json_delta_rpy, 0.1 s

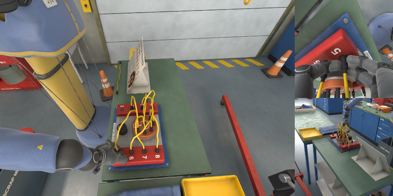R 587 -550 76, 13 46 -88, -90 42 8, 7, tips 0 -16 158, 15 15 160, -15 11 160. Base. Camera 793 -788 808, -13 65 -75, 98 18 -1

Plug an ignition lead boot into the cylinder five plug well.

{"arm": {"grip": 0.07, "thumb": {"thumb_x": 0.0, "thumb_y": -2.2, "thumb_z": 0.0}, "index": {"index_x": 0.0, "index_y": 2.0, "index_z": 0.0}, "middle": {"middle_x": 0.0, "middle_y": 1.4, "middle_z": 0.2}}}
